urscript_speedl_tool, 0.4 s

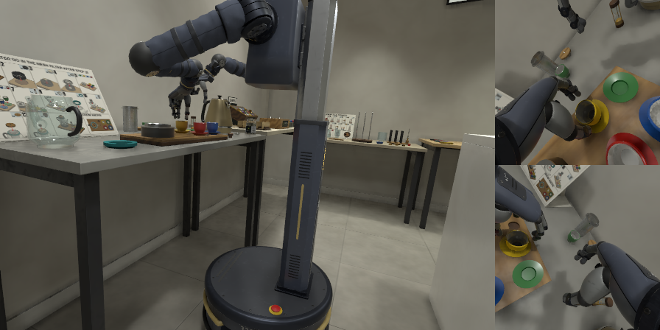R -259 -43 1384, 0 100 0, -99 0 -12, 70, tips 15 4 124, 24 89 126, 7 90 125, -10 40 66, -22 39 59. L -291 35 1225, -1 100 1, 71 1 -70, 62, tips 15 -8 125, 24 -86 125, 6 -85 126, -10 -42 58, -22 -41 52. Base. Camera 931, 1 19 98, 100 -7 0

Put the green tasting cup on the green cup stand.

speedl(in_tool([0.008, 0.171, -0.001, 0.00, 0.01, 0.69]), a=5) # right
rq_move(60) # right
set_thumb([0.000, -0.002, 0.000]) # right
set_index([0.000, 0.000, 0.000]) # right
set_middle([0.000, 0.003, 0.000]) # right
set_ring([0.000, 0.000, 0.000]) # right
set_little([0.000, 0.000, 0.000]) # right
speedl(in_tool([-0.090, 0.033, -0.059, 0.00, 0.00, -0.08]), a=5) # left
rq_move(73) # left
set_thumb([0.000, 0.000, 0.000]) # left
set_index([0.000, 0.000, 0.000]) # left
set_middle([0.000, 0.000, 0.000]) # left
set_ring([0.000, 0.001, 0.009]) # left
set_little([0.001, 0.003, 0.009]) # left
set_base([0.000, 0.000, 0.000])
